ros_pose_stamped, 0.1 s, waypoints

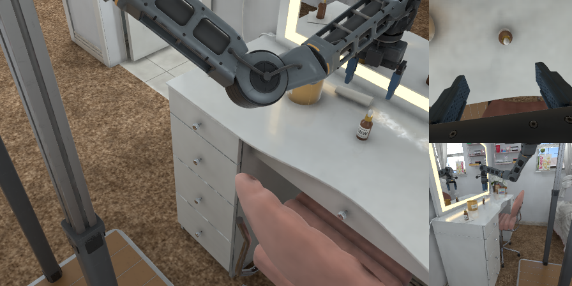R 802 -370 489, 1 -1 -100, 16 -99 1, 94. Camera -59 -716 1097, 51 52 -69, 72 -69 2
pose: {position: {x: 0.8020, y: -0.3699, z: 0.4891}, orientation: {x: 0.997, y: 0.080, z: 0.004, w: 0.003}}
gripper: {position: 0.0937}

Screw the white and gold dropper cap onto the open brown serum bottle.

pose: {position: {x: 0.7714, y: -0.3553, z: 0.5057}, orientation: {x: 0.997, y: 0.076, z: 0.002, w: -0.002}}
